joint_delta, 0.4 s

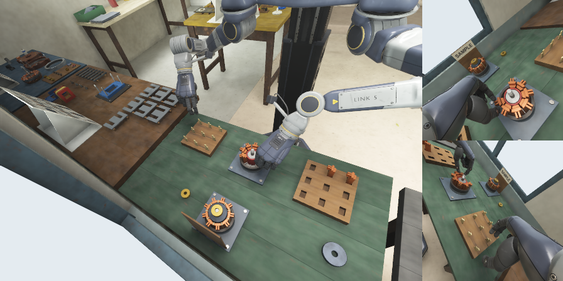R joints 102 59 -76 127 79 -83 -12, 345 -296 928, 0 0 -100, 87 50 0, 52, tips 15 14 124, 24 81 126, 6 80 125, -10 40 66, -21 39 59. L joints 40 91 -109 117 43 -51 81, 441 47 874, 0 -16 -99, -95 32 -5, 6, tips 15 -32 124, 16 -62 126, 6 -44 74, -10 -41 65, -22 -40 58. Torso joints 526. Base. Camera 780 165 1441, -46 -45 -77, -53 83 -17

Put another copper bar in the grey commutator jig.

R500500499500500500500499t500501500r500500500l500500499 L517556523498599559407503t499502500i499498500m500500500r500500500l501501501 B500500500
